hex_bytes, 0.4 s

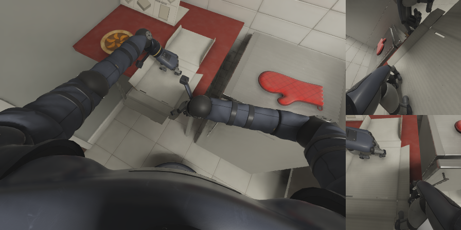R 18 621 307, -65 76 5, 62 49 62, 30, tips 16 17 107, 15 80 109, 6 44 74, -10 40 66, -21 39 59. L -10 639 529, 10 97 20, -92 1 40, 28, tips 16 -17 107, 16 -76 107, 6 -44 74, -10 -40 66, -22 -39 59. Base. Head 11 66. Camera 1498, 0 91 41, 100 0 0

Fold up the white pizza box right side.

91F7777C19724235D6B5A80080080080B7F07F8800800800800800800800800800800800800800800800A938008008007F37F4802800800800800800800800800800800800800800800
